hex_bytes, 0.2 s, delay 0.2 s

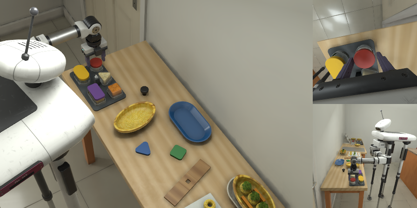R -226 1360 1298, 0 100 0, 83 0 55, 68. Base. Camera 1418, 4 79 61, 100 -5 0

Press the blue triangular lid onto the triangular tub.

72F80E6E380080281C572800800800
